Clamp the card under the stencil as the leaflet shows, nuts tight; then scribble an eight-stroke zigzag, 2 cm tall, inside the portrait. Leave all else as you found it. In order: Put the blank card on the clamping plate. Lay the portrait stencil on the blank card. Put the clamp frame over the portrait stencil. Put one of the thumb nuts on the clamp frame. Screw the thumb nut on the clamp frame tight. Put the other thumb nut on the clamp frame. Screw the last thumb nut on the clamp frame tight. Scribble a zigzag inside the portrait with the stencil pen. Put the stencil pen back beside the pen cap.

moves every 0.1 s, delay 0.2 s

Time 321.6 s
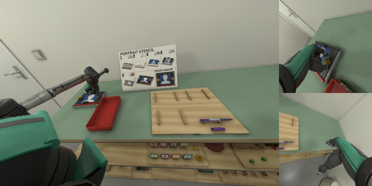C536 R607543276500600500564500577096t515488623i521606624m504606625r487607622l472604602e611540187 L408593383499600500582500442003t502466624i528441626m507456569r490459562l478459556e390542292 E541526

Lt496503500i503498499
Lt500505500i499496500
Lt508508500i493493500
Lt514508500i487493500
Lt514506500i486495500
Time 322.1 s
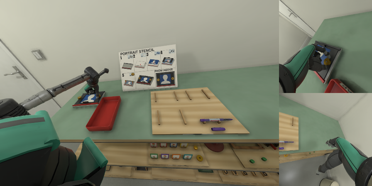C536 R607543276500600500564500577096t515488623i521606624m504606625r487607622l472604602e611540187 L408593383500600500582500442008t499469624i530438625m507456569r490459562l478459556e390542292 E541526

Lt509500500i491501500
Lt505491498i497510498
Lt503484497i501516497
Lt499484496i503517496
hold
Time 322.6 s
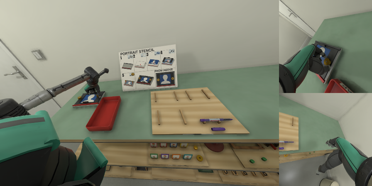C536 R607543276500600500564500577096t515488623i521606624m504606625r487607622l472604602e611540187 L408593383500600500582500442013t514473624i515435625m507456569r490459562l478459556e390542292 E541526

Lt498485496
Lt498484496i503516494
Lt498483496i504516494
Lt498482497
Lt499481497i502517495
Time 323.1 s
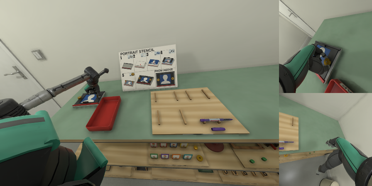C536 R607543276500600500564500577096t515488623i521606624m504606625r487607622l472604602e611540187 L408593383499600500582500442010t510472624i520437625m507456569r490459562l478459556e390542292 E541526

Lt501481497i501517495
Lt503482497
Lt497497500i503504500
Lt496501500i503500500
Lt495502500i503499500
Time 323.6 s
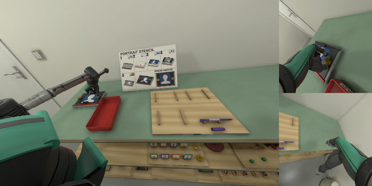C536 R607543276500600500564500577096t515488623i521606624m504606625r487607622l472604602e611540187 L408593383500600500582500442003t502466624i529441626m507456569r490459562l478459556e390542292 E541526

Lt498504500i501497499
Lt504507500i495494500
Lt512508500i489492500
Lt515507500i486494500
Lt512502500i489499500
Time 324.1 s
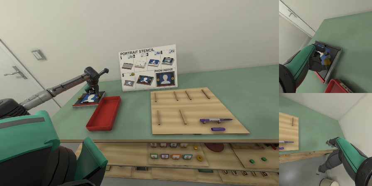C536 R607543276500600500564500577096t515488623i521606624m504606625r487607622l472604602e611540187 L408593383500600500582500442012t503473625i526435626m507456569r490459562l478459556e390542292 E541526

Lt507494499i495507499
Lt503486497i499514497
Lt502483496i502516496
Lt498485496i502516495
Lt498485496i503515495
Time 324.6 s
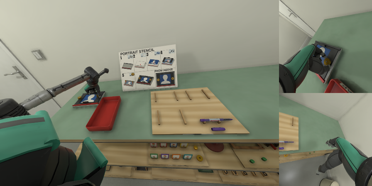C536 R607543276500600500564500577096t515488623i521606624m504606625r487607622l472604602e611540187 L408593383500600500582500442012t514473624i515436625m507456569r490459562l478459556e390542292 E541526

Lt498484496i504516495
Lt498483496i505516495
Lt497482496i504516495
Lt499482497i503517495
Lt500481497i501518495
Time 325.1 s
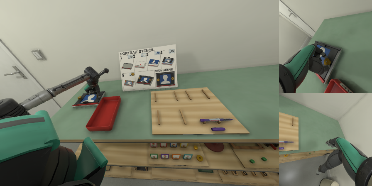C536 R607543276500600500564500577096t515488623i521606624m504606625r487607622l472604602e611540187 L408593383500600500582500442010t509471624i521437626m507456569r490459562l478459556e390542292 E541526

Li500518495
Lt503482497
Lt496499500i503502499
Lt495502500i504499499
Lt496503500i503498500
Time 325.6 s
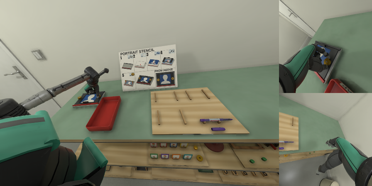C536 R607543276500600500564500577096t515488623i521606624m504606625r487607622l472604602e611540187 L408593383499600500582500442003t502466624i528441626m507456569r490459562l478459556e390542292 E541526

Lt502506500i498495500
Lt509508500i491492500
Lt514508500i486493500
Lt513505500i487496500
Lt509498499i493503499
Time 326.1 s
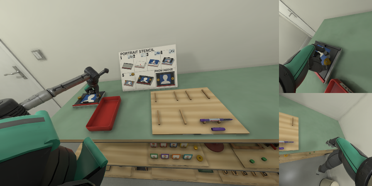C536 R607543276500600500564500577096t515488623i521606624m504606625r487607622l472604602e611540187 L408593383500600500582500442015t506474624i523433625m507456569r490459562l478459556e390542292 E541526

Lt505489498i498511498
Lt502483496i501517496
Lt498484497i502516496
hold
Lt498485496i504516495
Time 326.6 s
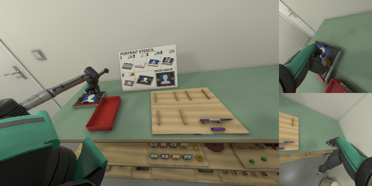C536 R607543276500600500564500577096t515488623i521606624m504606625r487607622l472604602e611540187 L408593383500600500582500442011t514472624i515436625m507456569r490459562l478459556e390542292 E541526

Lt498484496
Lt498483496i504516495
Lt498482497i503517495
Lt499481497i503517495
Li501518495
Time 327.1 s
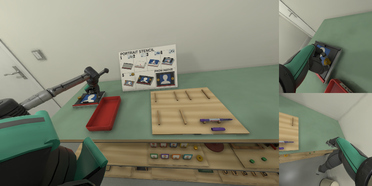C536 R607543276500600500564500577096t515488623i521606624m504606625r487607622l472604602e611540187 L408593383500600500582500442010t509471624i521437626m507456569r490459562l478459556e390542292 E541526

Lt503482497
Lt496498500i502503500
Lt495501500i503500500
Lt495502500i504499500
Lt500505500i501497499
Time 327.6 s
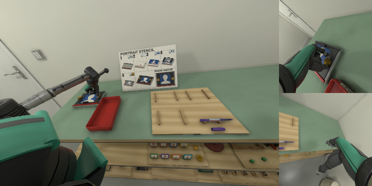C536 R607543276500600500564500577096t515488623i521606624m504606625r487607622l472604602e611540187 L408593383499600500582500442004t500467624i529440626m507456569r490459562l478459556e390542292 E541526

Lt506507500i494493500
L500500500t513508500i488492500
Lt515507500i486494500
Lt511501499i490500499
Lt506492498i496508498
